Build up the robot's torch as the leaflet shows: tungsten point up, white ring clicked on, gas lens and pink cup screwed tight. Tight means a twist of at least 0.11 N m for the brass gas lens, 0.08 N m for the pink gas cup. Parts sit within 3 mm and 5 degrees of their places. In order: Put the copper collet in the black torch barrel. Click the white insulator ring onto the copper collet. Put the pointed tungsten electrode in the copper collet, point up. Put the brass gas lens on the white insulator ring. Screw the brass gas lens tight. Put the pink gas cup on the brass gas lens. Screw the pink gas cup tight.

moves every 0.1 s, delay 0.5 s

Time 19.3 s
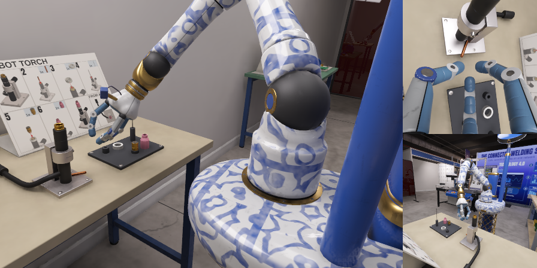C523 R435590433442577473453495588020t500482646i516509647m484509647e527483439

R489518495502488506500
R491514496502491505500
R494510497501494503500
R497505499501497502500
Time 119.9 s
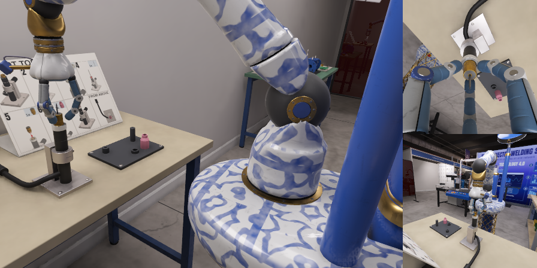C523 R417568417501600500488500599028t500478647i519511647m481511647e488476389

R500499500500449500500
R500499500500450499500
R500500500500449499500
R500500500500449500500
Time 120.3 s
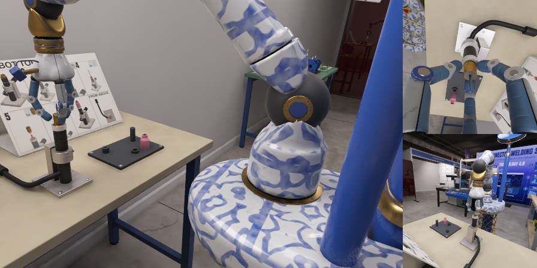C523 R417568417501600500421501562028t500478647i519511647m481511647e489476394

R501500500500450500500
R501500500500449500500
R500500500500449500500
R500500500500449500500
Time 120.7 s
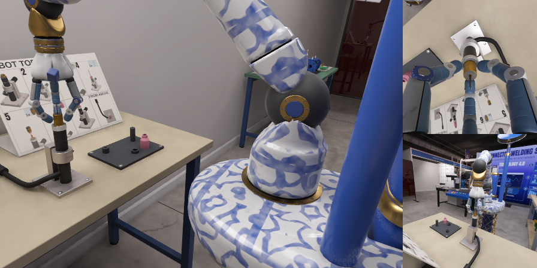C523 R417568417502600500401502488028t500478647i519511647m481511647e490476398

R500500500500450500500
R500499500500450500500
R500499500500449500500
R500500500500449500500
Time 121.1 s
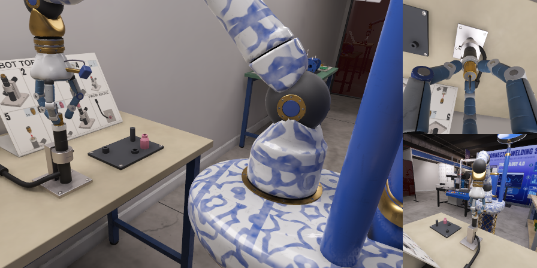C523 R417568417501600500432501427028t500478647i519511647m481511647e492477402

R500500500500449500500
R500500499500449500500
R500500500500453500500
R500500500500471501500
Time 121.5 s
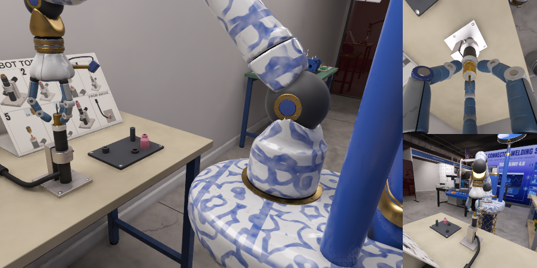C523 R417568417502600500513499401028t500478647i519511647m481511647e493478408

hold
R501500500500499500500
hold
Rt500503500i498499500m503498500
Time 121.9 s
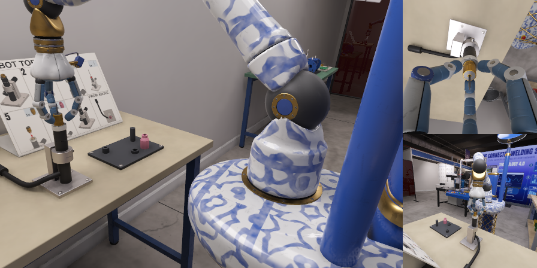C523 R417568417502600500574498432028t500478647i519511647m481511647e494480412

Rt500505500i496497500m505497500
Rt500505500m505497500
Rt500505500i496497500m505497499
R500499500t500500499i496498500m505497500
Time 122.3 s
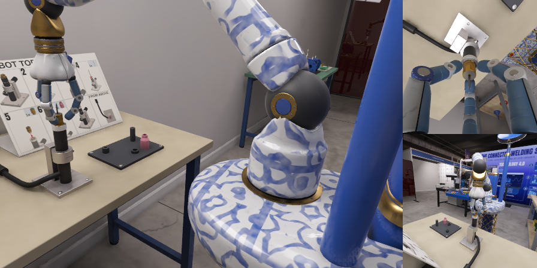C523 R417568417501600500589499454028t500478647i519511647m481511647e494480414

Rt500499500i495498500m501499500
Rt500506498i495497497m506497497
Rt500511496i490495494m511494493
R500500500500504500500i490494494m512493493
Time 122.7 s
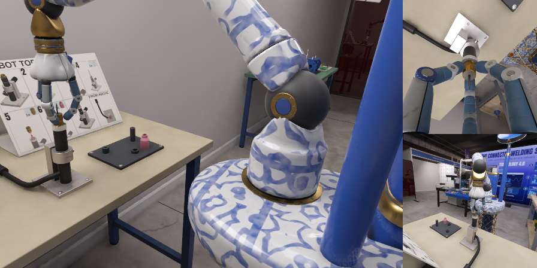C523 R417568417501600500588499453018t500482647i515508647m486508647e494480414

R500500500500522500500
R500500500500541500500m510493494
R500499500500549500500t500509496i489494494m511492494
R500499500500550500500t500510495i487493493m512491493
R501500500500550500500t500512495i486493492m514491492
R501500500500550500500i486492492m515490491
